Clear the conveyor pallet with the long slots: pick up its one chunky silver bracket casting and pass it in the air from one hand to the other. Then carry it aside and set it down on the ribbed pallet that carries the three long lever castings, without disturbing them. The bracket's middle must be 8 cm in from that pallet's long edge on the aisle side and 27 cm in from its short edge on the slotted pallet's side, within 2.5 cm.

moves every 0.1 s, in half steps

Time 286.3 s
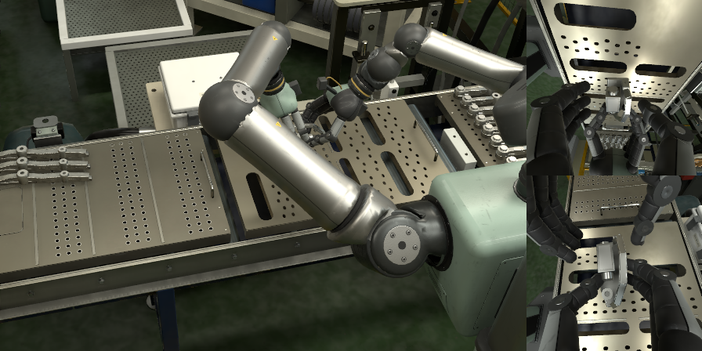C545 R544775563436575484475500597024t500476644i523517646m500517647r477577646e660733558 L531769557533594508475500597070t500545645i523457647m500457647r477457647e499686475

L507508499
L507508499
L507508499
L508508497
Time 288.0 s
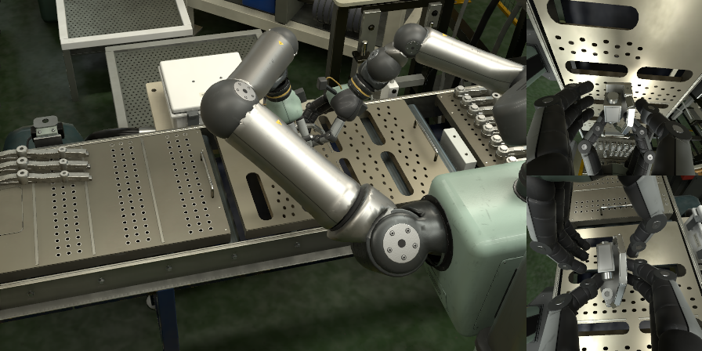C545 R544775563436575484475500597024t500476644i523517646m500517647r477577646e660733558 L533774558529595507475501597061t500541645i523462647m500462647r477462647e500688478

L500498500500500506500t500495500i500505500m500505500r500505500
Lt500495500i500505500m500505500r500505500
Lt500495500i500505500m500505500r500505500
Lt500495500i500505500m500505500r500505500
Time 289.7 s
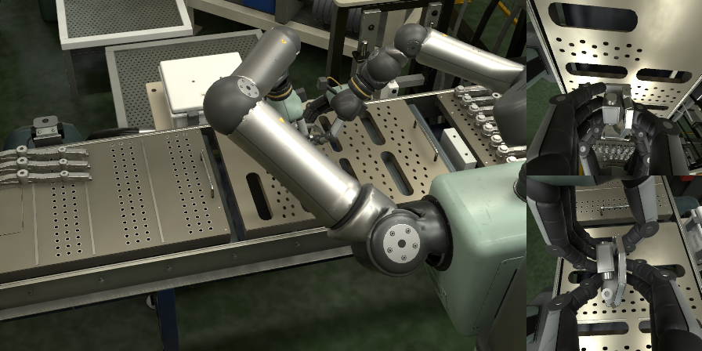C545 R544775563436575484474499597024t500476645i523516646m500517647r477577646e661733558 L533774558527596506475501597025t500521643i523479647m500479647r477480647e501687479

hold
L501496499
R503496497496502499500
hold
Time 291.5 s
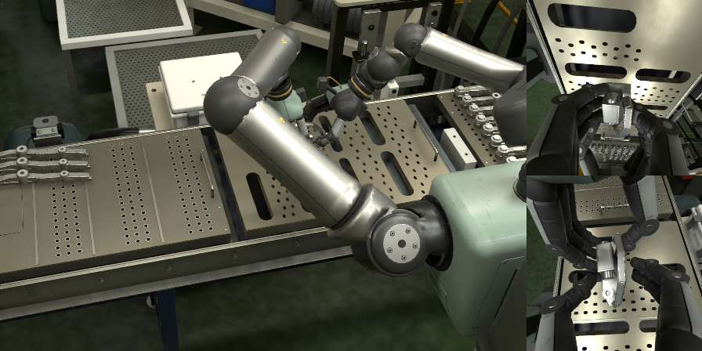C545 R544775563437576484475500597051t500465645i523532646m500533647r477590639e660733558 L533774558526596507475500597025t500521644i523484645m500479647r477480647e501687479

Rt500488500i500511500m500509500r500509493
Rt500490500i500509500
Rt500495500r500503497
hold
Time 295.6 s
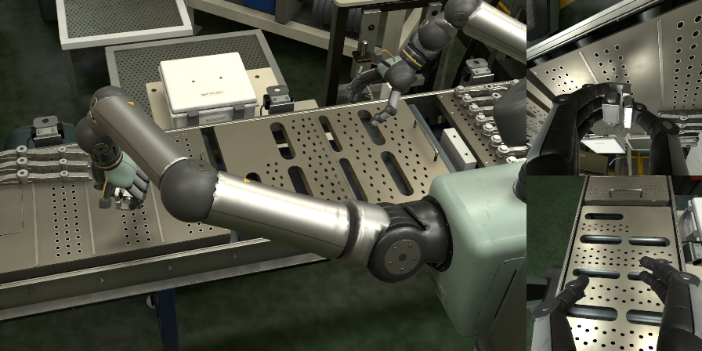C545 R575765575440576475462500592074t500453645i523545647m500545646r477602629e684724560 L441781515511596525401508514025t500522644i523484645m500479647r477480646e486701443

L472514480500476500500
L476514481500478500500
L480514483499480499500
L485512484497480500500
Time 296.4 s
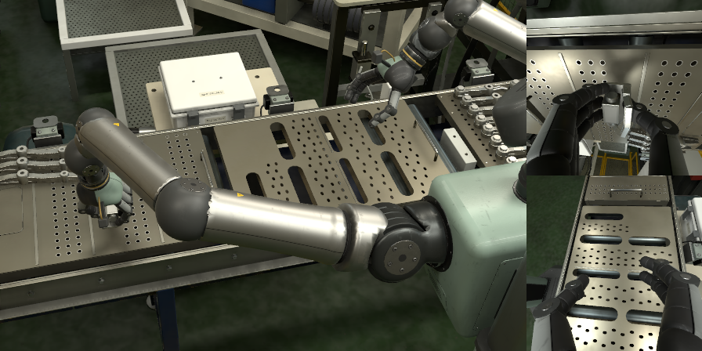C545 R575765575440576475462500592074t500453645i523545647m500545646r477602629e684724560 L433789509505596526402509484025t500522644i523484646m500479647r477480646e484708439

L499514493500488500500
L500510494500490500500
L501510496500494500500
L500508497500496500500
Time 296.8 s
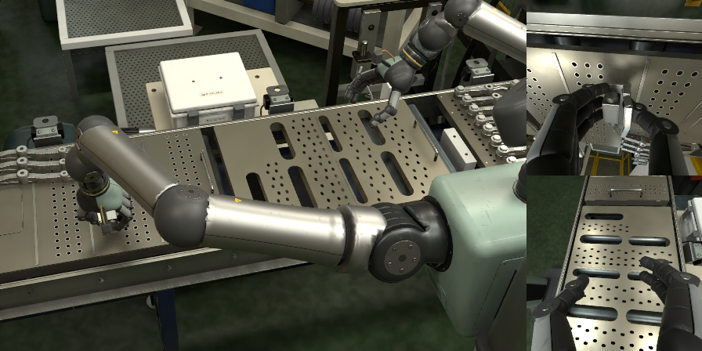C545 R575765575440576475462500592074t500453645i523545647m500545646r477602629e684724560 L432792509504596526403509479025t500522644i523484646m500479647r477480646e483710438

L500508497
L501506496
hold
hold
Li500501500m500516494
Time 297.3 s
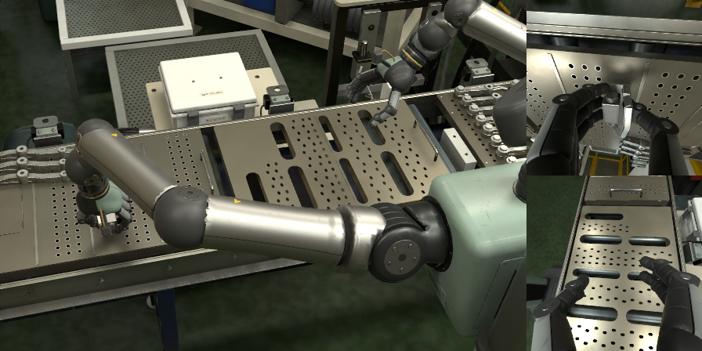C545 R575765575440576475462500592074t500453645i523545647m500545646r477602629e684724560 L432794509504597526403510478025t500522644i523484646m500479647r477480646e483711438

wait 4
L504496499
hold
hold
hold
L503498497
L503502497
L503506497
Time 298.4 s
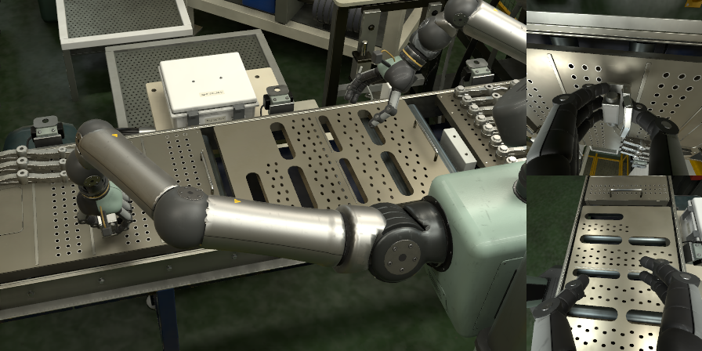C545 R575765575440576475462500592074t500453645i523545647m500545646r477602629e684724560 L432794509504597526403510478025t500522644i523484646m500479647r477480646e483711438

L501508496
L501506496
L501504496
L501504499
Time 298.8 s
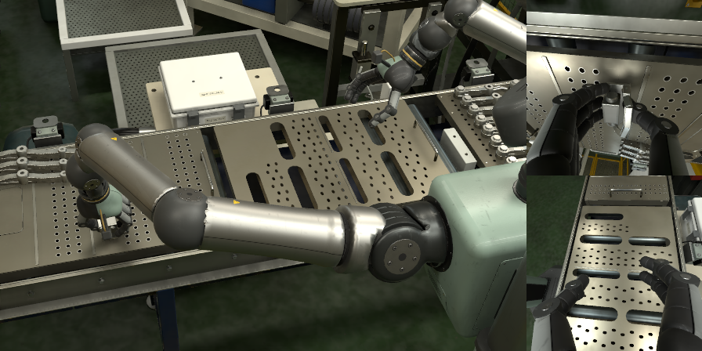C545 R575765575440576475462500592074t500453645i523545647m500545646r477602629e684724560 L432796508504597526403510478025t500522644i523484646m500479647r477480646e483712438

L501504499
L503502497
L503502497i500500501m500516493
L503500497
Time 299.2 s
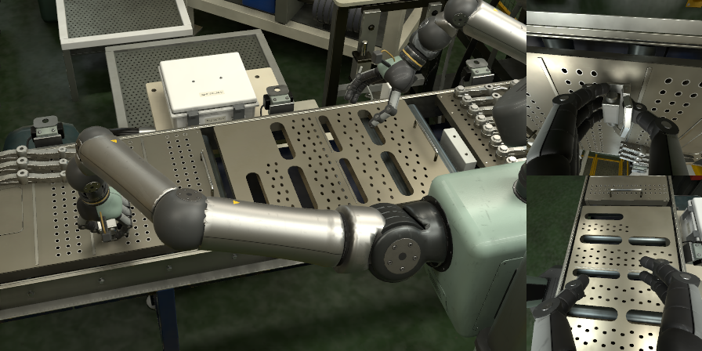C545 R575765575440576475462500592074t500453645i523545647m500545646r477602629e684724560 L431798508504597526403510478025t500522644i523484646m500479647r477480646e483713439

L503500497
hold
L503498497
L503498497
hold
L503500497
hold
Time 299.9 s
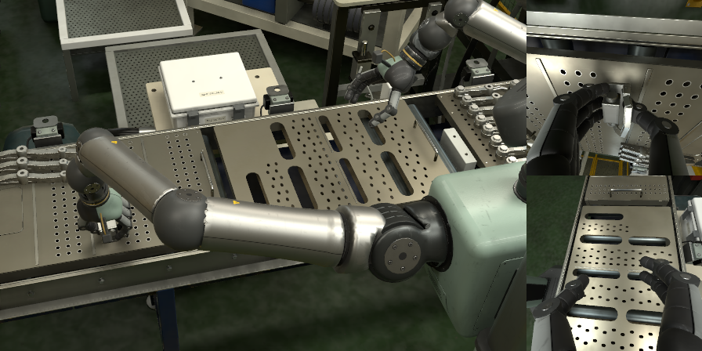C545 R575765575439576475462500592074t500453645i523545647m500545646r477602629e684724560 L431799508503597526403509478025t500522645i523485646m500479646r477480646e483713439

L503496497
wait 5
Lt500490496m500510496r500510496
Lt500498499m500502499r500502499
Lt500501500m500499500r500499500
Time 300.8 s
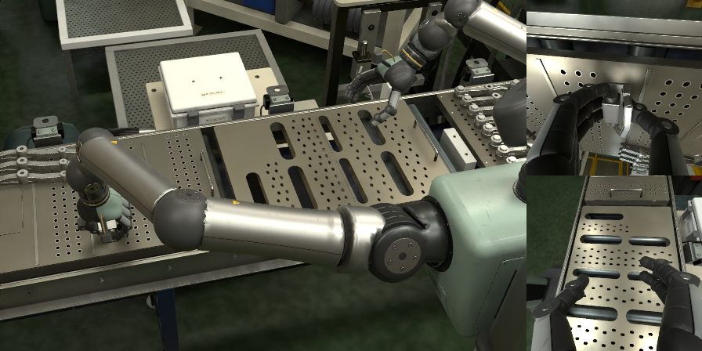C545 R575765575440576475462500592074t500453645i523545647m500545646r477602629e684724560 L431799508504597526403510478026t500522644i523485646m500479646r477480646e483713439

Li500499500
Lt500501500i500498500m500499500r500499500
Lt500502500i500497500m500499500r500499500
Lt500505500i500494500m500496500r500496500
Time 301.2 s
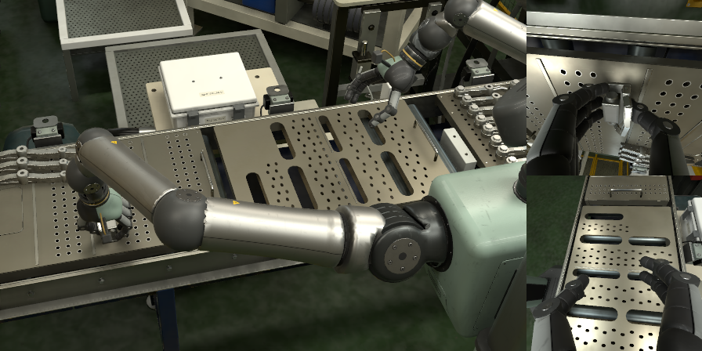C545 R575765575440576475462500592074t500453645i523545647m500545646r477602629e684724560 L431799508504596526403510478029t500524645i523483646m500477647r477478647e483713438

Lt500509500i500486500m500493500r500493500
Lt500512500i500484500m500490500r500490500
Lt500512500i500485500m500489500r500489500
Lt500512500i500488500m500488500r500488500
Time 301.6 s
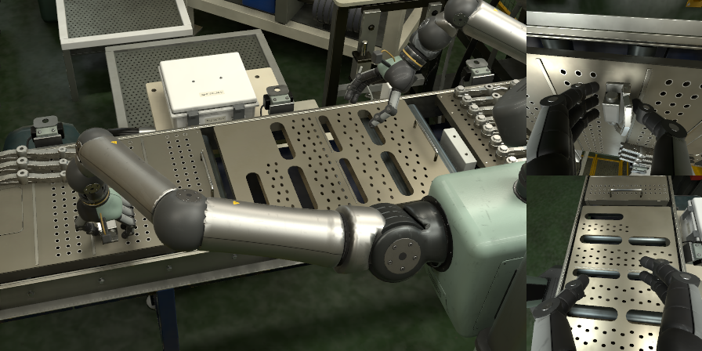C545 R575765575440576475462500592074t500453645i523545647m500545646r477602629e684724560 L431799508504596526403510478046t500532645i523470646m500469647r477470647e483713438

Lt500512500i500489500m500488500r500488500
Lt500512500i500488500m500488500r500488500
Lt500508500m500492500
Lm500496500
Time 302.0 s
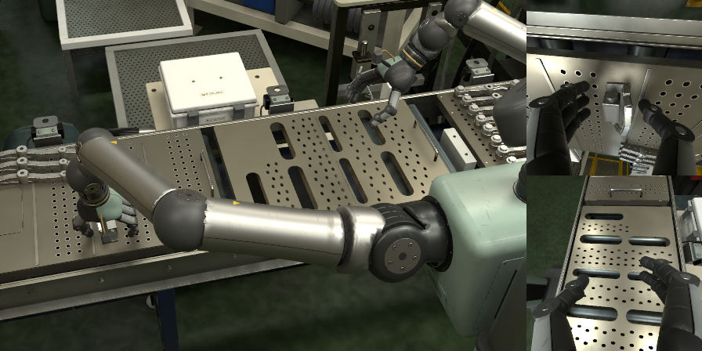C545 R575765575440576475462500592074t500453645i523545647m500545646r477602629e684724560 L431799508503596526403510478073t500545645i523456646m500455647r477456647e483713438

hold
hold
hold
L503490497t500503500i500498500m500498500r500497500
L503480497t500506500i500494500m500494500r500494500
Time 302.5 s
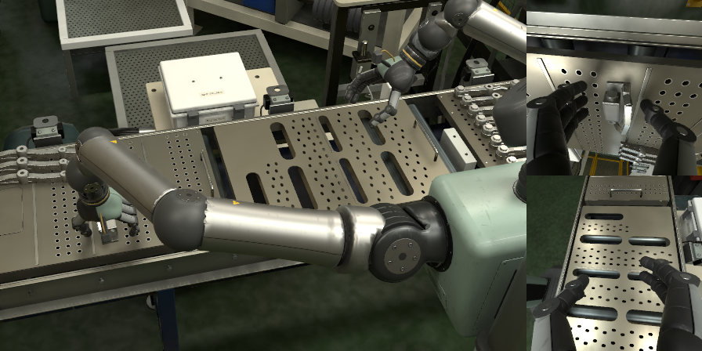C545 R575765575440576475462500592074t500453645i523545647m500545646r477602629e684724560 L431798508503596526403510478079t500549645i523452646m500452647r477452647e483713438

L503472497t500509500i500491500m500491500r500491500
L504468496t500511500i500489500m500489500r500489500
L504464496t500512500i500489500m500489500r500489500
L506458494
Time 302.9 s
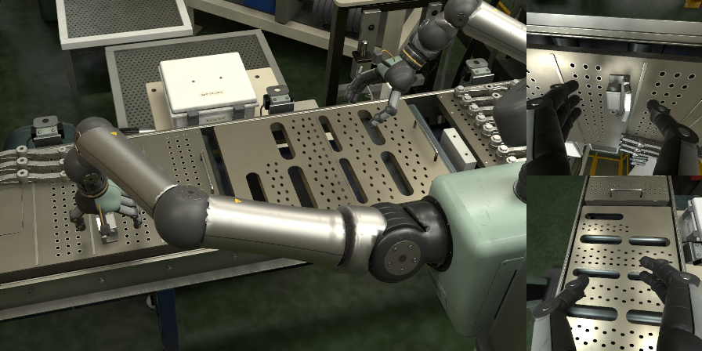C545 R575765575440576475462500592074t500453645i523545647m500545646r477602629e684724560 L432792508504596526403510478100t500559645i523441647m500441647r477441647e483710438

L506454494
L507456490
L509456489e508468500
L509456489e511462500
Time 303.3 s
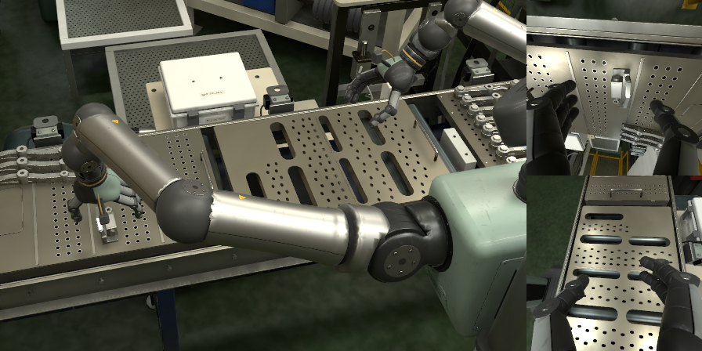C545 R575765575440576475462500592074t500453645i523545647m500545646r477602629e684724560 L432781506503596526403509478109t500564645i523438646m500438647r477438647e485706436

L509452489e513460501
L509454489e514460500
L510458487e516462499
L514460486e513470496
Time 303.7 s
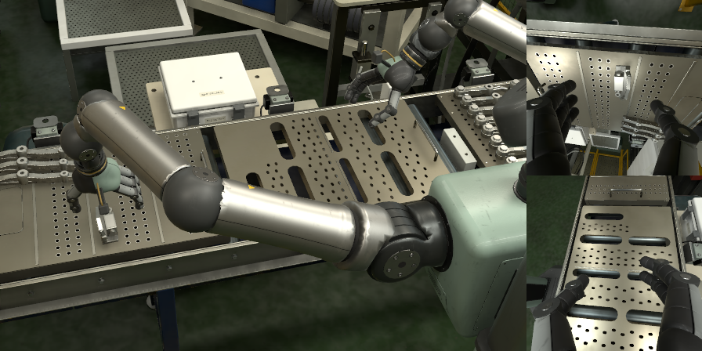C545 R575765575440576475462500592074t500453645i523545647m500545646r477602629e684724560 L434773504503596526403509478109t500564645i523438646m500438647r477438647e488697435

L514462489e513474496
L513462487e514468497
L513468487
L511472489
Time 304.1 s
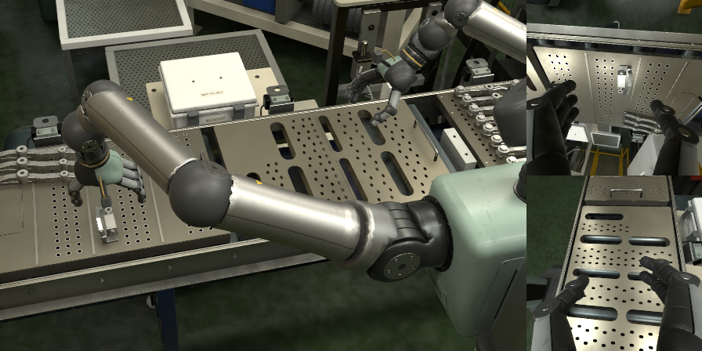C545 R575765575439576475462500592074t500453645i523545647m500545646r477602629e684724560 L436765502503596526403509478109t500564645i523438646m500438647r477438647e491691432

L509478492
L509482494
hold
hold
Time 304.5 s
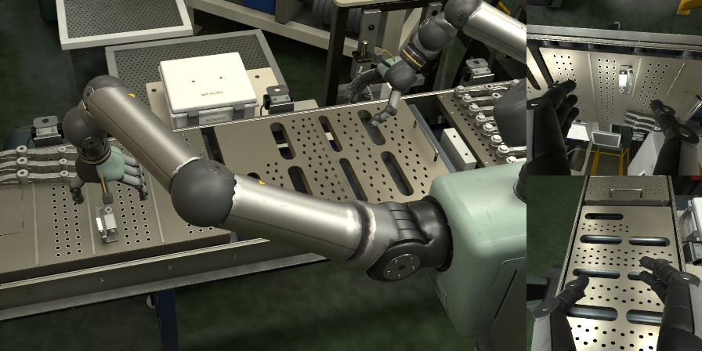C545 R575765575440576475462500592074t500453645i523545647m500545646r477602629e684724560 L437762501503596526403509478109t500564645i523438646m500438647r477438647e492690431

hold
hold
hold
hold
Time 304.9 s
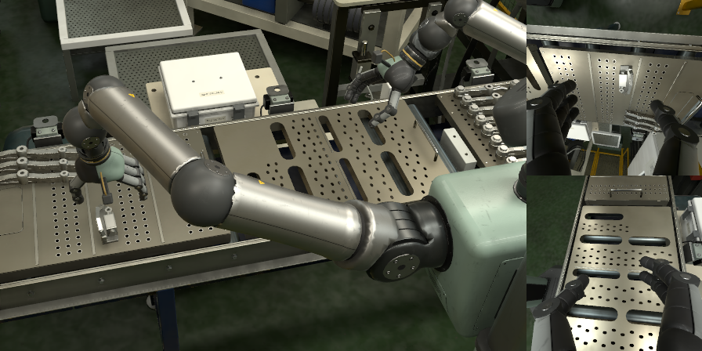C545 R575765575440576475462500592074t500453645i523545647m500545646r477602629e684724560 L437762501503596526403509478109t500564645i523438646m500438647r477438647e492690431

hold
hold
hold
hold
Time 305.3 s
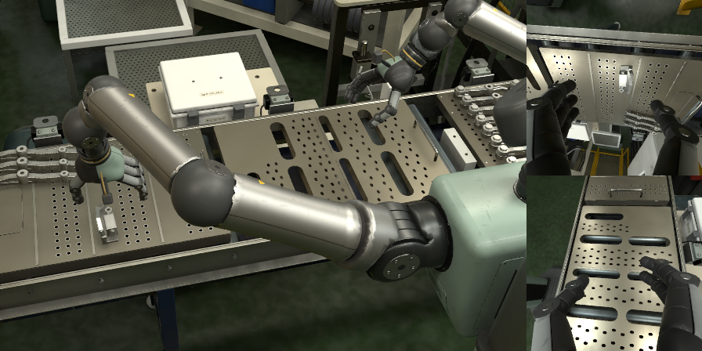C545 R575765575440576475462500592074t500453645i523545647m500545646r477602629e684724560 L437762501503596526403509478109t500564645i523438646m500438647r477438647e492690431

done
